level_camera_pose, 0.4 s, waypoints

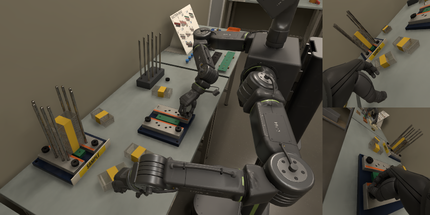R 125 635 778, 0 100 0, -89 0 -46, 1, tips 25 39 100, 20 51 105, 6 55 105, -8 34 50, -18 33 45. L -88 590 366, 0 100 0, 81 0 -59, 43, tips 13 -11 104, 20 -67 105, 5 -67 105, -8 -34 55, -18 -32 50. Base. Camera 691, 0 61 79, 100 -1 0
R531659445500600500411500454001t500500500i500500500m500500500r500500500l500500500 L478647341500600500581500441043t500500500i500500500m500500500r500500500l500500500 B500500500

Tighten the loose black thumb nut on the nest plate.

R531659446500600500411500454012t491488505i499501501m500497499r500500502l500500502 L478647342500600500581500441043r500501499
